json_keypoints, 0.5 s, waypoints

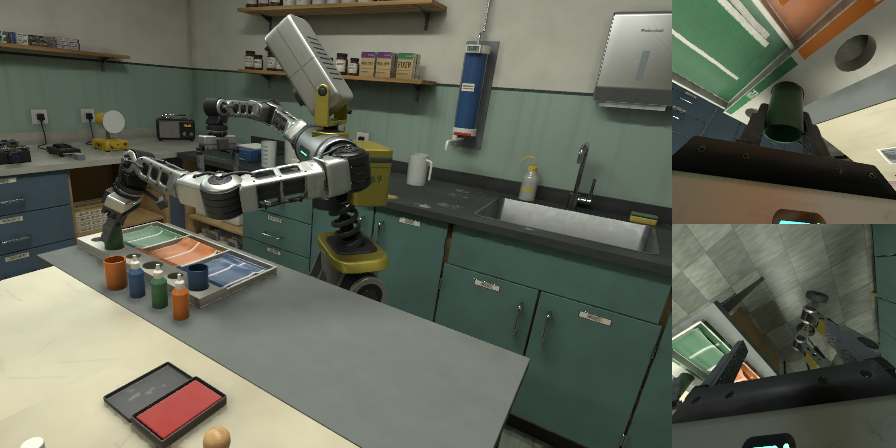R 330 -290 162, -3 8 -100, -91 -41 0, 109. L 612 7 62, 40 -12 -91, 27 96 0, 43. Base. Camera 380 1145 466, -30 -90 -31, -95 29 7
{"right": {"points": [333.8, -299.8, 281.7, 388.5, -264.3, 162.1, 270.8, -316.6, 162.2]}, "left": {"points": [563.9, 21.0, 170.5, 620.8, 37.1, 61.5, 603.7, -23.2, 61.7]}, "base": [0.0, 0.0, 0.000]}

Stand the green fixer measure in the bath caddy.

{"right": {"points": [332.9, -300.4, 281.6, 388.3, -263.9, 162.6, 270.7, -316.6, 161.5]}, "left": {"points": [562.6, 21.3, 160.3, 619.2, 35.1, 51.5, 603.6, -20.7, 51.7]}, "base": [-0.6, 0.0, 0.000]}
